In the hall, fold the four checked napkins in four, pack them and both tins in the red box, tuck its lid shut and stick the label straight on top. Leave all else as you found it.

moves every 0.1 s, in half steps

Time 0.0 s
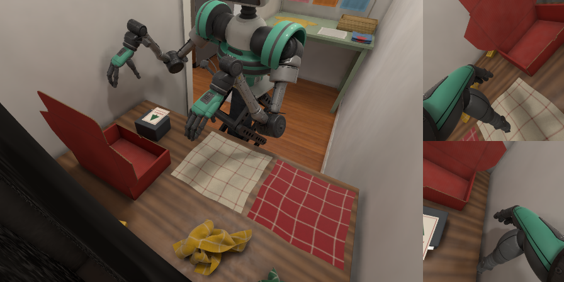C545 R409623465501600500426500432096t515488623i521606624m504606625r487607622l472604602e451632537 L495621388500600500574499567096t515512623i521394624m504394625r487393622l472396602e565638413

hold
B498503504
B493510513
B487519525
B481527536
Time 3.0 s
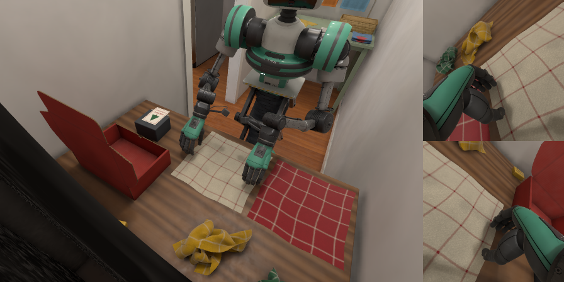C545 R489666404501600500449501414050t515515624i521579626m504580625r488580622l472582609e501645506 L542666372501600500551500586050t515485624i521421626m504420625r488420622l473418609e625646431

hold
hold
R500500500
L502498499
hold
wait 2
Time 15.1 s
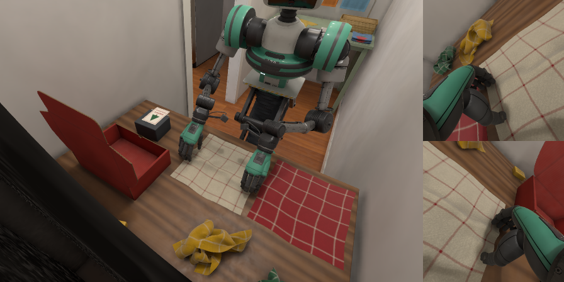C545 R488670401499600499449498414065t515507624i521587625m504587625r487587622l473590609e502645505 L541670368499600499551501586065t515493624i520414625m504413626r487413621l472410609e624646431

R502500503 L503500505
R502502503 L503500505
R502504503 L502504503
R501506502 L501508502
R500510500 L500510500
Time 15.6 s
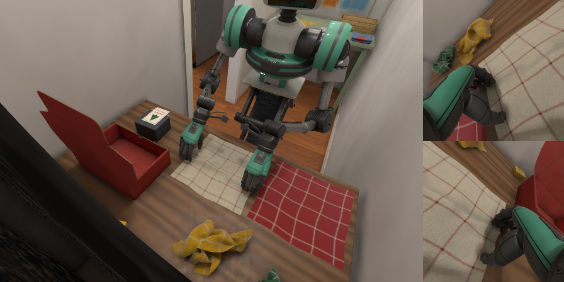C545 R488671402499600499449498414065t515507624i521587625m504587625r487587622l473590609e502646506 L542671369499600499551501586065t515493624i520414625m504413626r487413621l472410609e625647432

R500510500 L500508500
hold
hold
hold
Rt500505500i500495500m500496500r500497500l500497500 Lt500495500i501504500m499504499r500504500l500505500
Rt500510500i500490500m500491500r500491500l500492500 Lt500489500i501510500m500509499r500510500l500510500
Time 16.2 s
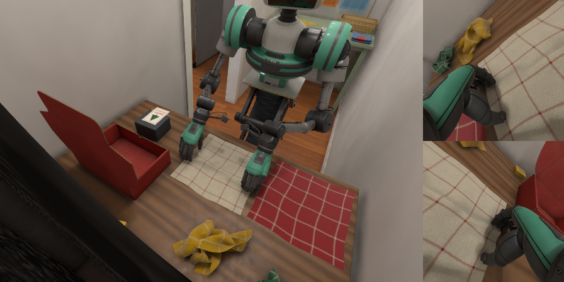C545 R488671402500600499449499414062t515507624i521584625m504585625r487585622l473587609e502646505 L542671369499600499551501586061t515492624i521416625m504415625r487416621l472414609e625647432

Rt500508500i500492500r500492500l499493500 Lt500488500i500511500m500512500r500511500l500511500
Rt501517499i500494500m500497500l499495500 Lt501489500i500504500m500501500r500504500l500503500
Rt502530495i500488498m500495499r500496500l500496500 Lt502477496i499510498m500504499r500503500l500503500
Rt503536491i500483497m500491498r500496500l500495500 Lt503466491i499516497m500508498r500504500l500504500
Rt503527491i500484496m500489498r500493500l500493500 Lt503471491i500516497m500510498r500505500l500505500
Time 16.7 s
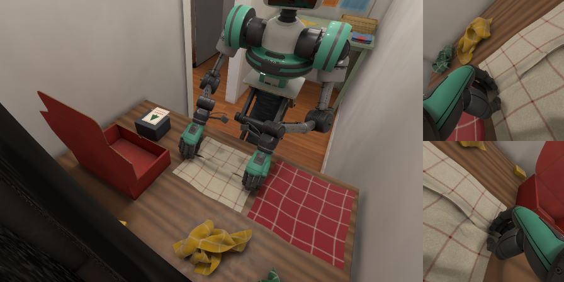C545 R488672401499600499449499414011t517543618i521565623m504572623r487575622l472577609e502646506 L542672369499600499551501586012t517458619i520436623m504427623r487426621l472424609e625647432

Rt499482505i500507502m500500502r500499500l500499500 L500502500t501487496m500509499r500508500l500507500
Rt498472508i500514503m500505503 Lt499504503i500502501m500505501r500508500l500508500
Rt498474506i500515503m500507503 Lt497528508i500488503m500496503r500498500l500498500
Rm500505502 Lt498528507i500486503m500491503r500493500l500493500
Rt499490501i500499500m500503501 Lt499521504i500487502m500490502
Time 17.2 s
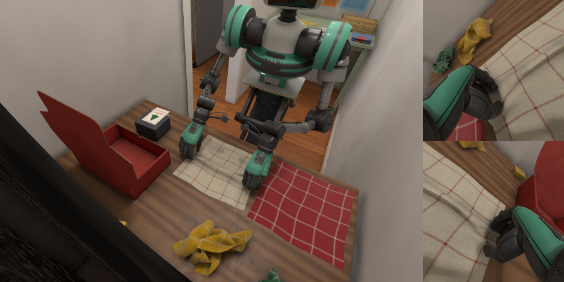C545 R488671401499600498449498414041t515521624i521578626m504575626r487575622l472577609e502646506 L542672369499600499551502586029t515473623i521429625m504428625r487427622l472425609e625647432

Rm500502500 Lt500512501i500491500m500491501
Lt500510501
Ri500498500m500501500 Lt500510501i500499500
Rm500500499 Li500502500m499497501
Rt501495501m500499500 Lt500507501m499499501
Rm500498500
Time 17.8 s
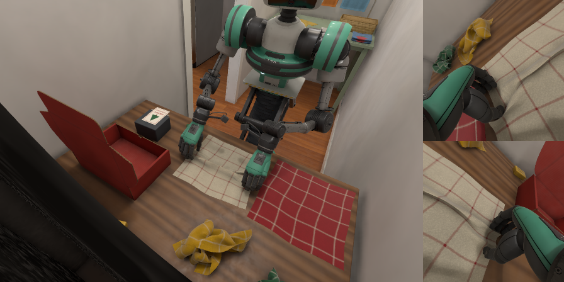C545 R488671401499600499449498414042t515518625i521574626m504576626r487575622l472577609e502646505 L542671369499600499551501586043t514482624i521425625m504423626r487425622l472423609e625647432

Rm500498500 Lt501506501m500501500
Rt500502500i500495500m500496500r500495500l500497500 Lt501505501
Rt500505500i500494500m500494500r500494500l500496500 L501504502
R501506502i500494500m500494500r500494500l500495500 Lm500501499
Rt500505500i500494500m500494500r500494500l500495500 Lt501502500m500502499
Rt501506500i500494500m500494500r500494500l500495500 Lt501501500
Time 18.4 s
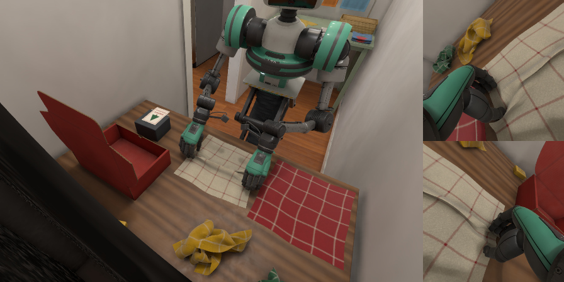C545 R488671402500600499449499414031t514521625i521567626m504568626r487568622l472571609e502646505 L542671369499600499551501586044t515484625i521425625m504425625r487425622l472423609e625647432

Rt501506500i500493500m500494500r500494500l500495500 Lt501500500
Rt501507499i500493499m500494499r500494499l500495500 Lt501499500
Rt500507499i500493499m500494499r500494499l500495500
Rt500506500i500494500m500494500r500494500l500494500 Lt501498500
Rt500505500m500495500l500494500
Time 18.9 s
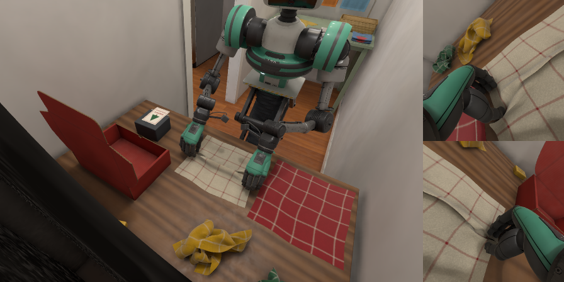C545 R488671402499600499449499414014t515529624i521556625m504558625r487558621l472563609e502646506 L542671369499600499551501586044t515484625i521425625m504425625r487425622l472423609e625647432

Rt500505500i500495500m500495500r500495500l500494500 Lt501497499
Rt500506500i500494500m500495500r500494500l501494500
Rt500506500i500494499m500495500r500494500l501494500
Rt500506500i500494499m500494500r500494500l500494500 Lt500498500
Rt500502499m500494499l500494500
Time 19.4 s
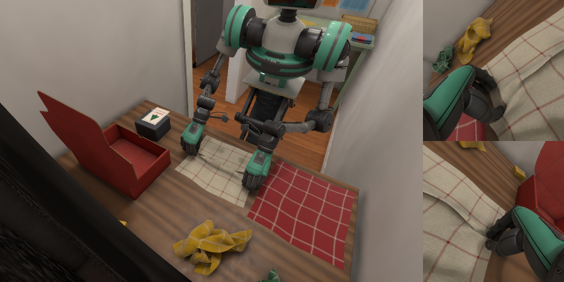C545 R488671402499600498449498414004t515533625i521551626m504552626r487549622l472553610e502646506 L542671369499600499551501586041t515482624i521425625m504425625r487425622l472423609e625647432

Rt501508498m500498499
Rt501514496i499495498m500497498 Lt500498500
Rt502517496i499494498m500496498
hold
Lt500498500
Lt500498501
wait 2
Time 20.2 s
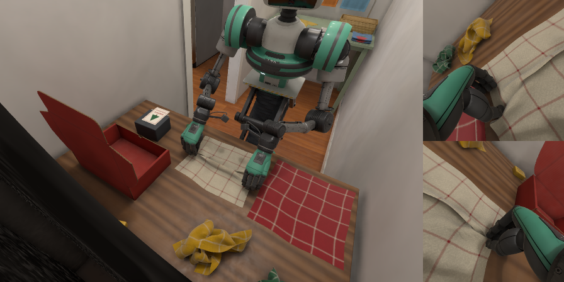C545 R488671402499600498449498414000t514534625i521549625m503550626r487547622l472549610e502646506 L542671369499600499551501586040t515480625i521425625m504425625r487425622l472423609e625647432

hold
hold
hold
Lt500499499
hold
Lt499500499
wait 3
L499492498
L500480500
L500472500
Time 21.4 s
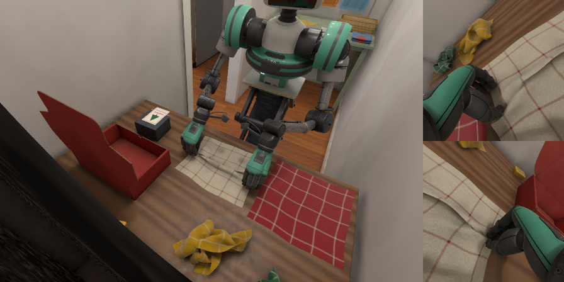C545 R488671402499600498449498414000t514534625i521549625m503550626r487547622l472549610e502646506 L542670369499600499551501586040t514480624i521425625m504425625r487425621l472423609e625647432

L500474500t501501500
L500484500
hold
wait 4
L497500499
hold
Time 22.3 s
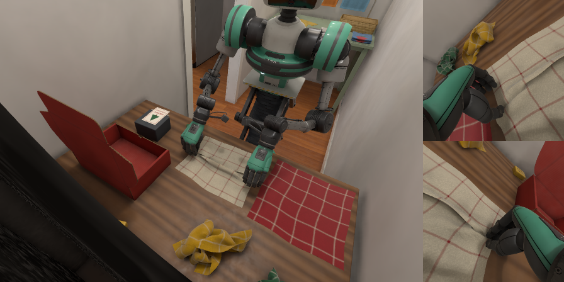C545 R488671402499600498449498414000t514534625i521549625m503550626r487547622l472549610e502646506 L542666369499600499551501586041t515481624i521425625m504425625r487425622l472423609e624646431

hold
L499502498
hold
hold
L501500502t500505500i500495500m500495500r500495500l500495500
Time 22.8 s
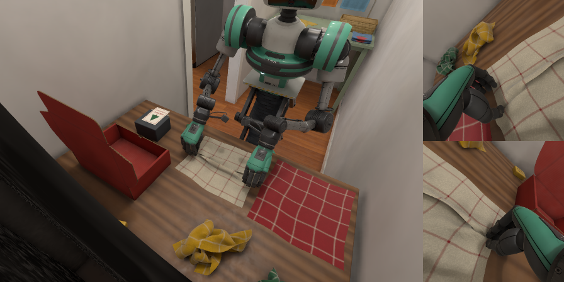C545 R488671402499600498449498414000t514534625i521549625m503550626r487547622l472549610e502646506 L542666369499600499551501586041t515481624i521425625m504425625r487425622l472423609e624646431

L501502504t500510500i500490500m500490500r500489500l500490500
L501504504t500512500i500489500m500489500r500488500l500488500
L501502504
L502502506
L502502506
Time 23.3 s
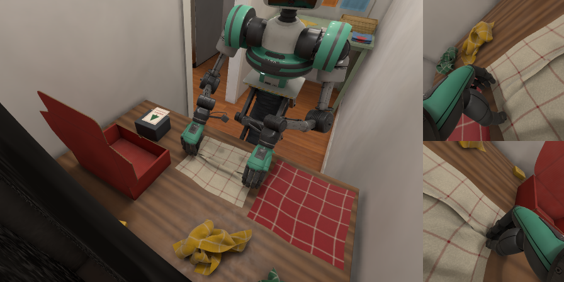C545 R488671402499600498449498414000t514534625i521549625m503550626r487547622l472549610e502646506 L542667371499600499551501586065t515494624i521413625m504413625r487412622l472410609e625647432

L502504503
L502504503
hold
hold
hold
L500506500
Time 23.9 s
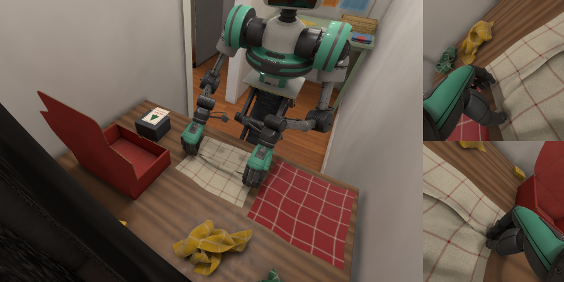C545 R488671402499600498449498414000t514534625i521549625m503550626r487547622l472549610e502646506 L543667371499600499551501586066t515494624i521413625m504413625r487412622l472410609e626647433

L500512500
L499516498
L499516498
L500516500
L500514500
